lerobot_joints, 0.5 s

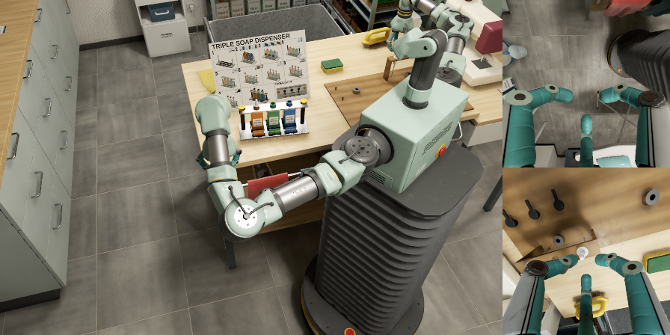R joints 88 73 -83 60 -131 114 115, 442 -651 173, 0 0 -100, 97 24 0, 32, tips 0 -24 147, 21 12 147, -21 12 147. L joints 100 84 -69 116 -144 159 -125, 321 458 315, 0 0 -100, 0 -100 0, 44, tips 0 30 132, 26 -15 133, -26 -15 133. Torso joints 432. Base. Camera -355 928 1231, 51 -44 -74, -69 -73 -4
{"right_j1.pos": 87.7, "right_j2.pos": 73.1, "right_j3.pos": -83.2, "right_j4.pos": 59.9, "right_j5.pos": -130.7, "right_j6.pos": 114.4, "right_j7.pos": 115.1, "right_grip.pos": 22, "right_thumb_x.pos": 0.0, "right_thumb_y.pos": -23.5, "right_thumb_z.pos": 146.5, "right_index_x.pos": 20.8, "right_index_y.pos": 12.0, "right_index_z.pos": 146.9, "right_middle_x.pos": -20.7, "right_middle_y.pos": 11.9, "right_middle_z.pos": 146.8, "left_j1.pos": 100.1, "left_j2.pos": 84.3, "left_j3.pos": -69.1, "left_j4.pos": 115.8, "left_j5.pos": -144.4, "left_j6.pos": 159.4, "left_j7.pos": -124.7, "left_grip.pos": 31, "left_thumb_x.pos": 0.0, "left_thumb_y.pos": 30.0, "left_thumb_z.pos": 132.3, "left_index_x.pos": 26.1, "left_index_y.pos": -14.7, "left_index_z.pos": 132.6, "left_middle_x.pos": -26.3, "left_middle_y.pos": -14.6, "left_middle_z.pos": 132.8, "t1.pos": 431.9, "forward.pos": 0.0, "left.pos": 0.0, "turn_left.pos": 0.0}

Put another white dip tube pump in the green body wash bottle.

{"right_j1.pos": 82.1, "right_j2.pos": 74.5, "right_j3.pos": -81.8, "right_j4.pos": 61.8, "right_j5.pos": -127.0, "right_j6.pos": 108.7, "right_j7.pos": 118.6, "right_grip.pos": 22, "right_thumb_x.pos": 0.0, "right_thumb_y.pos": -23.5, "right_thumb_z.pos": 146.5, "right_index_x.pos": 20.9, "right_index_y.pos": 12.0, "right_index_z.pos": 146.8, "right_middle_x.pos": -20.8, "right_middle_y.pos": 11.9, "right_middle_z.pos": 146.7, "left_j1.pos": 100.1, "left_j2.pos": 84.3, "left_j3.pos": -69.1, "left_j4.pos": 115.8, "left_j5.pos": -144.4, "left_j6.pos": 159.4, "left_j7.pos": -124.7, "left_grip.pos": 31, "left_thumb_x.pos": 0.0, "left_thumb_y.pos": 29.5, "left_thumb_z.pos": 132.3, "left_index_x.pos": 26.2, "left_index_y.pos": -14.8, "left_index_z.pos": 132.5, "left_middle_x.pos": -26.3, "left_middle_y.pos": -14.6, "left_middle_z.pos": 132.8, "t1.pos": 431.9, "forward.pos": -0.1, "left.pos": -0.1, "turn_left.pos": 0.0}
